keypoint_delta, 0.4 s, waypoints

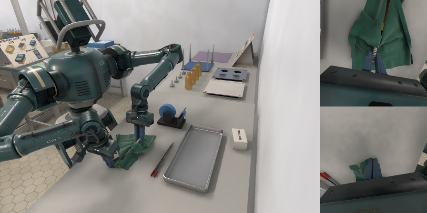R -215 544 579, 9 98 20, -91 0 41, 2. L -116 544 719, -9 98 -20, -92 0 40, 10. Base. Camera 1440, -2 48 88, 100 5 0

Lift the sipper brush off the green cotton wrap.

R500500497496500502504500499 L501499499504500499495500503
